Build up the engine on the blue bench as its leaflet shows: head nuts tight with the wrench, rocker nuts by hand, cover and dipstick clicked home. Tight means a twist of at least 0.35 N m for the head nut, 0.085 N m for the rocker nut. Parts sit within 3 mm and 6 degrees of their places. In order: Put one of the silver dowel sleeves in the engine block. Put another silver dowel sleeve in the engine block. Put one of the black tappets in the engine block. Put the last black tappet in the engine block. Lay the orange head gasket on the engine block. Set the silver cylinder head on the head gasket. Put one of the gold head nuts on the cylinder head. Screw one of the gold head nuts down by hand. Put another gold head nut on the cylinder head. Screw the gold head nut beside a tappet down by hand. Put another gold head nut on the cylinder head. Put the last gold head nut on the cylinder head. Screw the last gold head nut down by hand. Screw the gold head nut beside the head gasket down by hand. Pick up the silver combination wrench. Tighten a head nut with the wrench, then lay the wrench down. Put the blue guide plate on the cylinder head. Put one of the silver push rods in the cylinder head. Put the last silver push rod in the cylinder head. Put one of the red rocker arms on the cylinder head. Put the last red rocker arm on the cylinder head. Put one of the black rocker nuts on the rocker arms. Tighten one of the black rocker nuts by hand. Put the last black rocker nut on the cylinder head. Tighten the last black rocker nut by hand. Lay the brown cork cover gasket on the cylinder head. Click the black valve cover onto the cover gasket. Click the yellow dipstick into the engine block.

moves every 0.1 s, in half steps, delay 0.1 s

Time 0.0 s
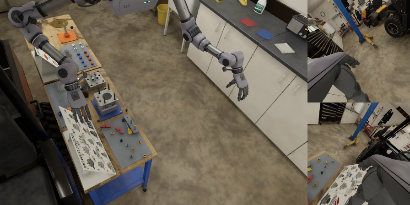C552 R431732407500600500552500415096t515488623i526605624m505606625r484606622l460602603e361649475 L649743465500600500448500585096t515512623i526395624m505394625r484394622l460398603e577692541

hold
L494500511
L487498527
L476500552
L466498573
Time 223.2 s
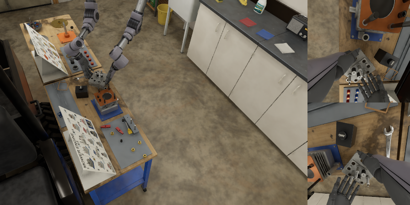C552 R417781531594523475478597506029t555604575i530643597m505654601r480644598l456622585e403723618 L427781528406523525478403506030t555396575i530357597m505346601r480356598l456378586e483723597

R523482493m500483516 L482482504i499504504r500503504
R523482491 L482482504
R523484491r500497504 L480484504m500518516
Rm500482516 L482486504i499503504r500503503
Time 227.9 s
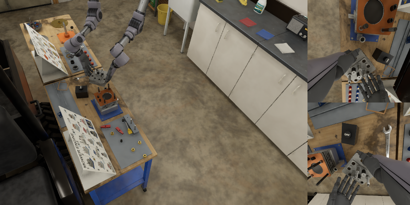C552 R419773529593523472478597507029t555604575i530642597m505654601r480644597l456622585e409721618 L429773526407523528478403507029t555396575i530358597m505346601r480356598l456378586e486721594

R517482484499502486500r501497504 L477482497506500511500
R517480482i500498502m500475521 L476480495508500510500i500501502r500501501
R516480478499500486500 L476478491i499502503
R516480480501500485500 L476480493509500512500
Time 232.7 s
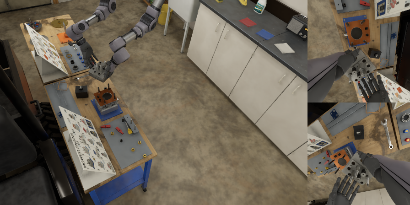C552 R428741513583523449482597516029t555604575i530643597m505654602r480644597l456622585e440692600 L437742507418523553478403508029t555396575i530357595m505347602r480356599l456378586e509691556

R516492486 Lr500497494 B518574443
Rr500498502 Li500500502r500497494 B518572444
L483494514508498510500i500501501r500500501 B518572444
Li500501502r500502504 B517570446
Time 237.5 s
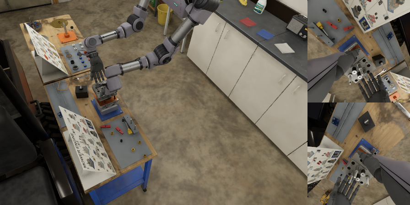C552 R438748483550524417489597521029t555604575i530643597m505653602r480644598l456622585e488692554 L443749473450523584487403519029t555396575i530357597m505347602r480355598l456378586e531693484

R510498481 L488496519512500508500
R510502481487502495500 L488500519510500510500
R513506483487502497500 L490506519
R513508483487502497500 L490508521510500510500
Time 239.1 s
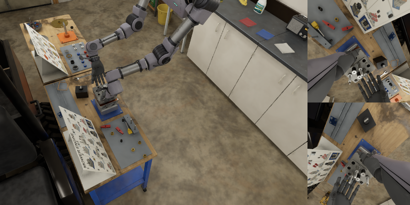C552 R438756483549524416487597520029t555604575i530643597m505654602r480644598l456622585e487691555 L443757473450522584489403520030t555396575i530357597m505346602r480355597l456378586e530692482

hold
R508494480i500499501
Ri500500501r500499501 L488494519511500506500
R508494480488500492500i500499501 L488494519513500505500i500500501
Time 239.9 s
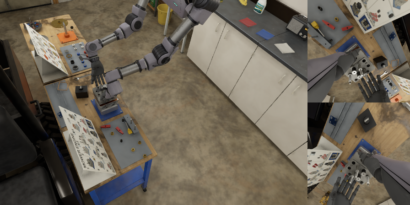C552 R438757482550524417488597521028t555604575i530644596m505651604r480644598l456622585e486690554 L443757473450522584489403519028t555396575i530357597m505349604r480355598l456378586e529691481

R510504481i500497503 L488504521i500502502
R508502482m500479517 L488502519i500499499m500520516
R509500484i500498502r500499501 L490500519m500520517
R511500483i500500499m500479517r500500501 L490500519
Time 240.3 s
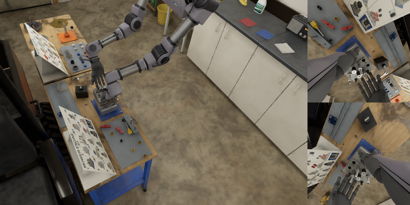C552 R438759482550523417488597520028t555604575i530643597m505652604r480644597l456622585e484690554 L443759473450522584489402519029t555396575i530356596m505348603r480355597l456378586e528691480

R513502483491500494500i500501499m500480516r500501500 L490502521i500500499m500520517
R513502483m500481516 L492502520
R513502485 Li500501500m500519516
Rm500482515 L492500520
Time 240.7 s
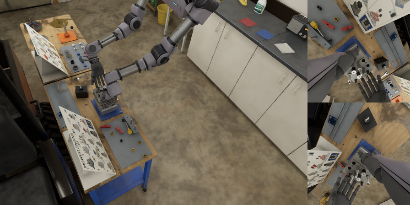C552 R437759482550525417488597521028t555604575i530644597m505651605r480645597l456622585e484689553 L443760473450523584488403519029t555396575i530356596m505348604r480355597l456378586e527690480

Rm500483514 Lm500518515
Rm500484513r500499500 Li500500501m500517515
Rm500485513 Lm500517514
L494500520m500516514
R510498492m500486512 L497500515m500516514
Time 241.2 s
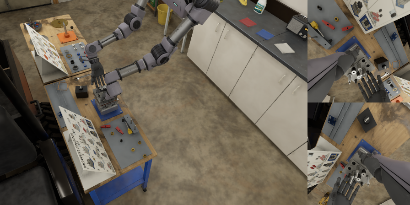C552 R437760482550525417488597522028t555604575i530643597m505650605r480644597l456622585e484689553 L443760473450523584488403519029t555396575i530356596m505348604r480355598l456378586e527690480

R506498499m500487512 L500498508m500515513
R501498506 L504498501512500508500
R497498513m500488511 L509496492m500513511
R491496516m500488510 L509494486
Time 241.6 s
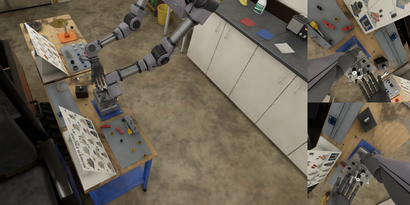C552 R437759483550523417488597520027t555604575i530644597m505649607r480644597l456622585e483690554 L444760472450521584489402518028t555396575i530357597m505351606r480355598l456378586e528690479

R487496517m500492506 L509494484m500506505
R483492518m500496504 L508494478m500502502
R482492520m500499501 L507492474m500499499
R480494523m500505496 L510494471m500496497
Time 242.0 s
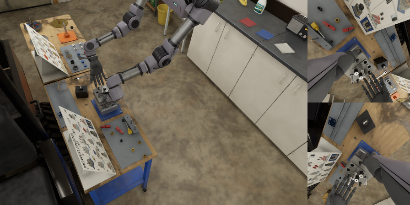C552 R434758487550519416490598517023t555604575i530643597m505640615r480644597l456622585e481690557 L445759468450518585491402515024t555396575i530357597m505358613r480356598l456378586e529690476

R480494521m500509492 L511494473m500492492
R481494518m500509491 L511494475m500491491
R480494521m500507493 L509494476m500493493
R480494521m500505494 L509494476m500496496
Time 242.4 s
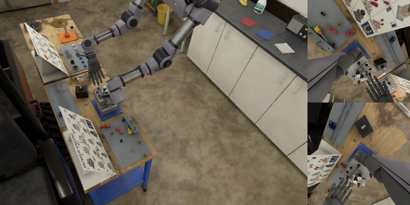C552 R431757491550519416490598516027t555604575i530643597m505648608r480644597l456622585e478690560 L447757463450517585491401514028t555396575i530357597m505351606r480356598l456378586e530690472

R485496515 L506494480
R490498510 L505496485
R491498508 L502498489
L501500496
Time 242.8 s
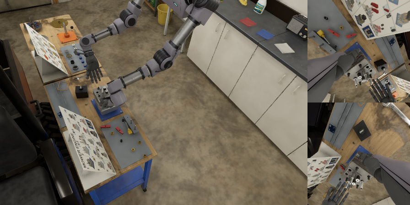C552 R427756494550519416491598516029t555604575i530643597m505653602r480644597l456622585e476689562 L449756459450517585491401514030t555396575i530357597m505347602r480356598l456378586e531690469

hold
hold
Lt501500500
Lt514512506i499506507m500513511r500503503
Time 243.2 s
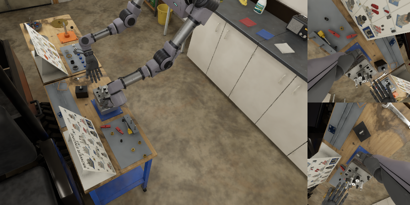C552 R427756495550519416491598516029t555604575i530643597m505653602r480644597l456622585e475689562 L449756458450517585491401514030t555396575i530357597m505347602r480356598l456378586e531689469

Lt523538524i498519518m500556524r503527518l502511509
Lt509568541i496529523m500597501r507578515l510547518
Lt471588544i497528519m500590465r508597477l516577496
Lt441581527i498521511m500552450r505571450l514569468
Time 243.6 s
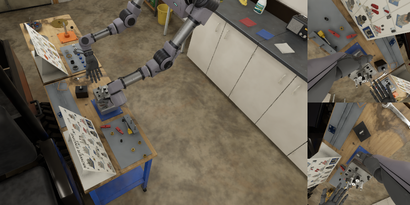C552 R427756495550519416491598516029t555604575i530643597m505653602r480644597l456622585e475689562 L449756458450517585491401514026t575444606i528379617m505426619r485411619l462409603e531689469

Lt452547510i499511505r502528455l507536458
Lt476525498r500504481
Lt489510497m500501497r500500494l500501491
Lt493506498l500500497
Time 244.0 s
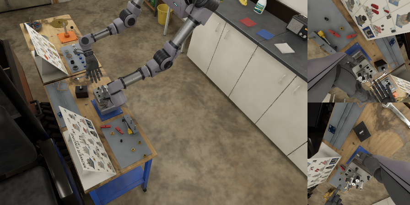C552 R427756495550519416491598516029t555604575i530643597m505653602r480644597l456622585e476689562 L449756458450517585491401514068t522508624i526395624m505456575r489460568l473462562e531689469

Rt501500500i500499501 Lr500500499
Rt514488507i499493508m500487511r500497504l500500501
Rt523461524i498482517m500445524r504466522l502491508
Rt509432541i497474521m500404502r508418514l511449519
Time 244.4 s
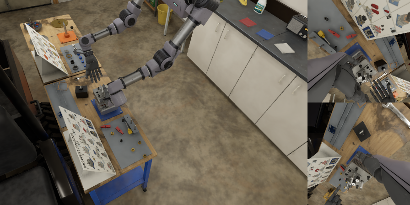C552 R427756495550519416491598516029t563598578i530640601m505646609r480642600l456622585e476689562 L449756458450517585491401514072t515512623i526395625m505457574r489460566l473462560e531689469

Rt471412544i497474518m500410466r508403473l517420494
Rt441419527i497478512m500447450r505433451l514431465
Rt449448509r501477456l506465461
Rt474474498
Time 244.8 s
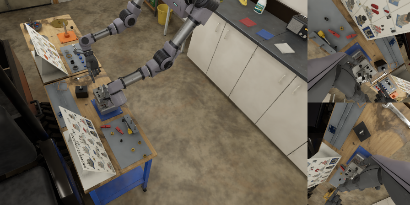C552 R427756495550519416491598516058t534503626i526609623m505545581r489540577l473539574e476689562 L449756458450517585491401514072t515512623i526395625m505457574r489460566l473462560e531689469

Rt489491497m500499497r500500494l500499494
Rr500500498l500500495
R501496504t496502500i499495501l500501496 L503498497t500498501i500502501
R503488516t498506501i499492501 L517490492t500494501i500506501
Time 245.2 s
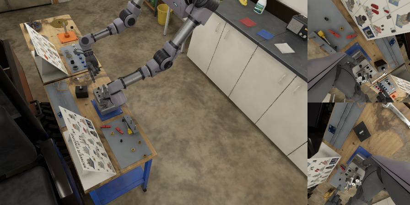C552 R427756495550519416491598516070t516488623i526605625m505543575r489540567l473537561e476689562 L449756458450517585491401514071t515512623i526395625m505457574r489460566l473462560e531689469

R505480534t500509502i499489501 L533482483t500491501i499509501
R507472552500496502500t500511501i499490500 L552476475498500500500t500489501i499510500
R507466560502492508500t500511500i499490500 L558474465494502501500t500489501i499510500
R506472548501484516500t500510500i499490500 L552490458484508503500i499510500
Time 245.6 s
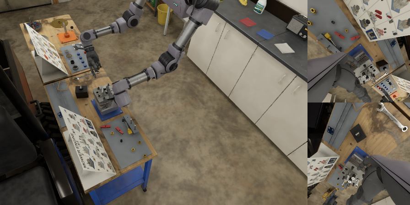C552 R428751503551520417489598516053t515499625i525591626m505543575r489540566l473538559e480693568 L457752454450518584491402516056t515503624i525406626m505457574r489460566l473462560e538693469

R504482536503478522500t500510500i499489500 L540506448475512507500i499510500
R502486528503476526500t500510500i499489500 L531516446469514509500t499498498i499510500
R504490528503476526500t500511500i499489500 L532522450467514509500t499495499i499511500
R506488527503474526500t500509500i500495500 L533524452467514507500t500492500i499511500
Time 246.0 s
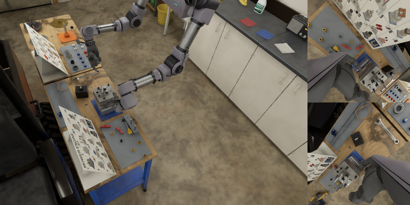C552 R429748511559531425471594516034t515512625i523578626m505543575r489540566l473538559e484696573 L465754444456531584498406534042t515495625i524419626m505457574r489460566l473462560e546695467

R503488526503474526500t500508500i500495500 L530522451467514507500t500490500i499505500
R503488526503476524500t500498500i500496500 L528520451469514507500t500490500i499505500
R504488528505476525500t501507498i499486497m500500498r500500498l500500499 L530522451467512507500t500491500
R506490527505476525500t500501500i500499500m500500499r500500499l500499500 L531522453467512507500t500496500i500501500
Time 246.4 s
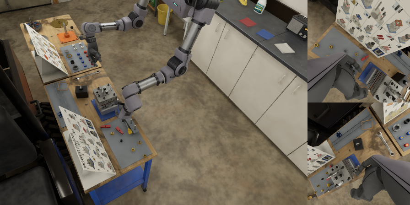C552 R430746517564544437452587511024t515518625i523571626m505543575r489540566l473538559e488698575 L472759433462548579507416554027t515484625i523428626m505457574r489460566l473462560e550696465

R505488525503476526500i500501500l500500501 L533522454467514507500t500493499i499510498m500500499r500500499l500500499
R506488527503476524500t499501500i500506501m500500501r500500501l500500501 L533522452467514509500t500499500i500501500m500499500l500501500
R506488527503476524500 L533522452467512509500t500497500i500499500m500499500
R506490527505476525500t500502500 L531522454469512507500m500500501
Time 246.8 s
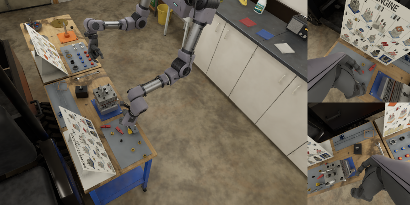C552 R431744523564558450435576504020t515521624i523570625m505543574r489540566l473537560e493700576 L479764423466564569518432571019t515479624i522433625m505456574r489460566l473463559e556697464

R506488527505476525500 L533522452467512507500r500500501
R507488525503476526500 L535522452467514507500l500499500
R508488527503476526500 L533524454467514509500
R506490527503476526500 L533524452467512509500m500500499
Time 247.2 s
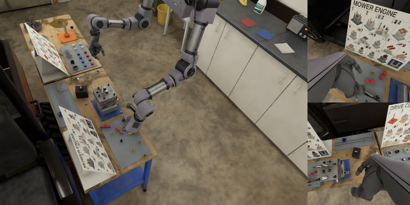C552 R432742529560571463422562494019t515522624i523571625m505543574r489540566l473537560e498701578 L486769413469576556529451582020t515478625i523429625m505456575r489460566l473463560e562698464

R506488527505476525500 L533524452467512507500
R508490527505476525500 L531522454467512507500
R508490527503476524500 L532522456467512507500
R508490527503476524500 L530520459471512506500
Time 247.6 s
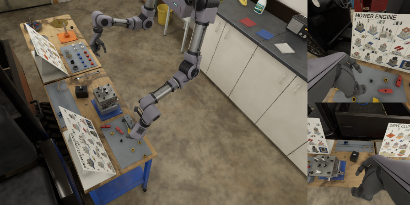C552 R433740535551582475414548482019t515522624i523571625m505543574r489540566l473537560e504703581 L492774402469586540539473588020t515478625i523429625m505456574r489460566l473462560e567698462

R506488529505474525500 L525520464475510505500
R508488527505476525500 L518514472481506506500
R508488529503476526500 L513510483486504503500
R508490529503476526500 L507504492
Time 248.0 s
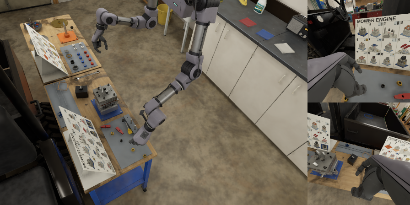C552 R434738541539591486411532468019t515522624i523571625m505543574r489540566l473537560e510703585 L497778395467590528545489588020t515478625i523429625m505456574r489460566l473462560e570698461

R509490531503476526500
R508490529503476526500
R508490529505476525500 L500500500
R508492529505476525500
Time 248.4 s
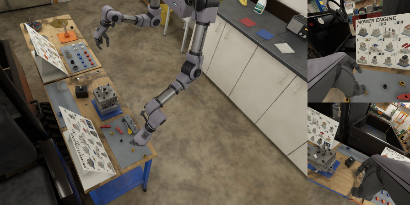C552 R435736548522597494414517452019t515522624i523571625m505543574r489540566l473537560e517704591 L497778394468591526546491588020t515478625i523429625m505456574r489460566l473462560e570698461

R510492527503476524500
R509494525503480522500
R507494521502482520500
R506494517503486514500
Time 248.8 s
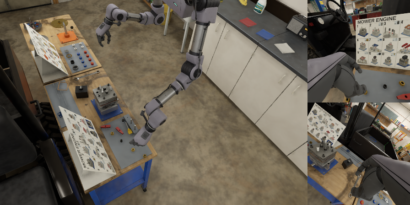C552 R436734554506600499420504440019t515522624i523571625m505543574r489540566l473537560e524703599 L497778394468591526546491588020t515478625i523429625m505456574r489460566l473462560e570698461

R503496512502492508500
R499498506501496504500
R500500502
hold
